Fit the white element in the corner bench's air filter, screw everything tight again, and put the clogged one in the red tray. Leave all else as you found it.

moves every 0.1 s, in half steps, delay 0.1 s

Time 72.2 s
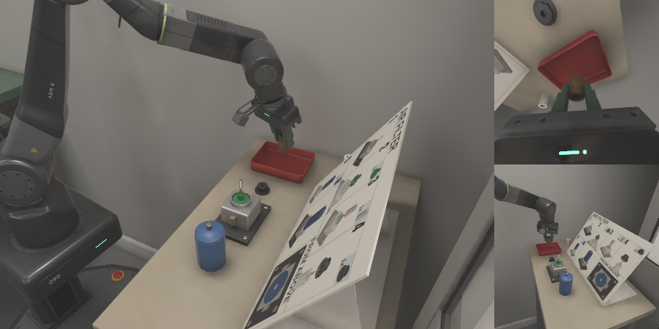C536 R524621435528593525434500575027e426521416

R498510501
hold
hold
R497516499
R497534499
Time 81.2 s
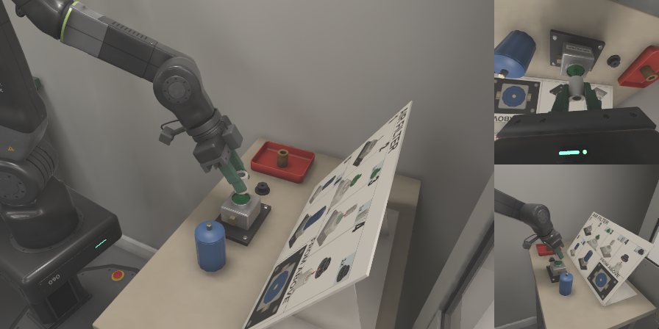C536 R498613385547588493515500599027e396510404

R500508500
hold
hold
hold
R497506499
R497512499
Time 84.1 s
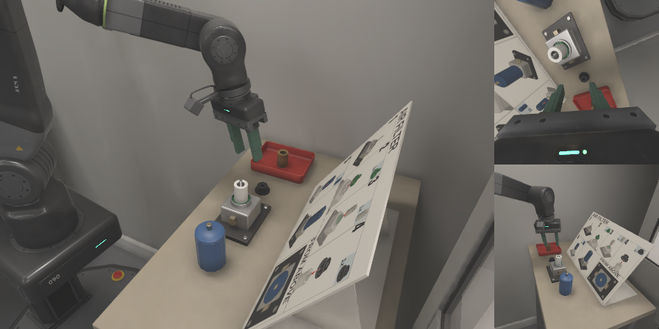C536 R504610405517599498424514563046e413514409

R529578527498430524500
R515564515500446516500
R504546507501464511500
R498522501502482503500
hold
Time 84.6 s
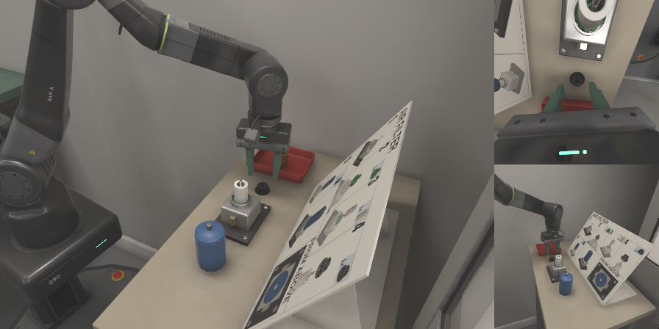C536 R509627410500600500402500519046e429522412

hold
R497498499500500500500
hold
R497502499
R497516499
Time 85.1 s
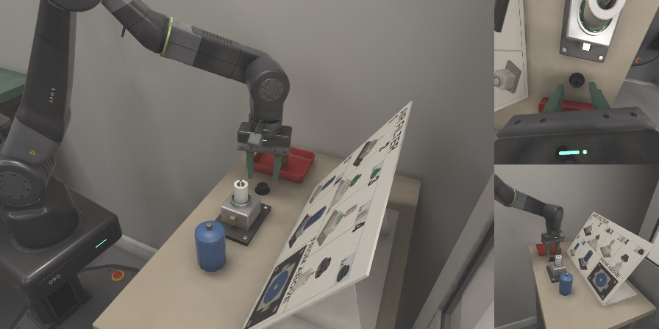C536 R509627410500600500402500518046e429522412

R497532499
R497536499
R497532499
R497518499
R497506499
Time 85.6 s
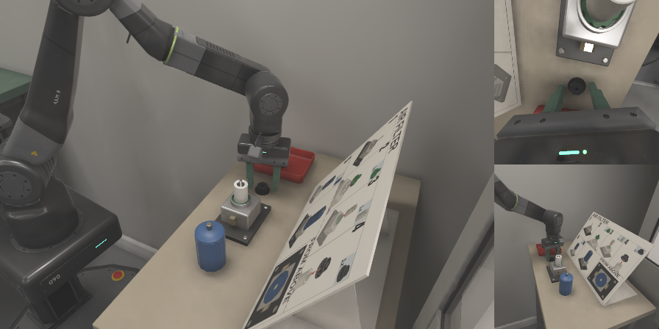C536 R509635410500600500402500518046e433524413

hold
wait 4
R497496499
hold
hold
hold
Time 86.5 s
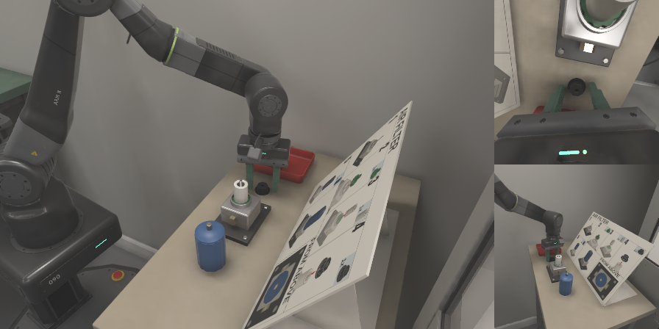C536 R509635410500600500402500518046e433524413

R497498499500500500460
R497498499500500500460
R497498499500500500460
R498498501500500500462
hold
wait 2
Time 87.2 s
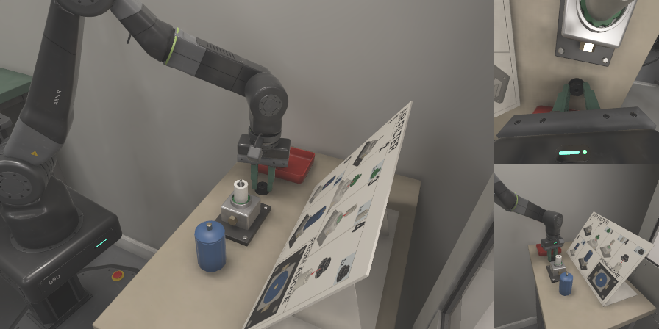C536 R509635410500600500402500518025e433524413

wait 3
R497476499500498500500
R496452497500492500500
R491428489499470498500
R487414477500448500500
R481404467500436500500
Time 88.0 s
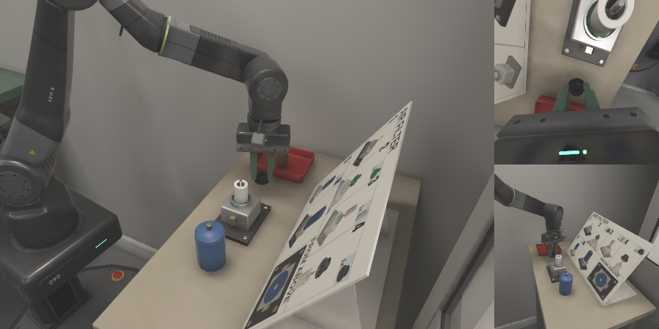C536 R507619407500600500400500491025e426520411

R476404454500430500500
R468414440500428500500
R464428431500428500500
R462458427500434500500
R464488431500444500500
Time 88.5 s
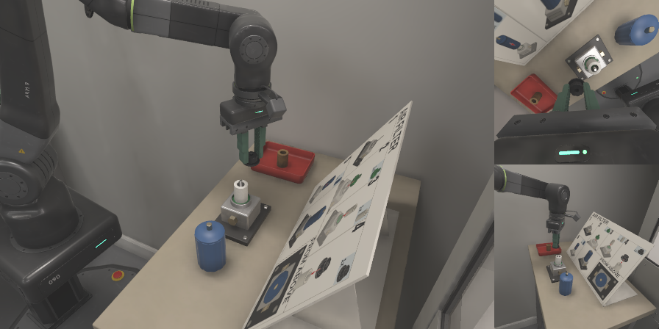C536 R499602390500600501425501434025e413514405

R475514452498460501500
R486526476498474501500
R493520492
R496506497500496500500
hold
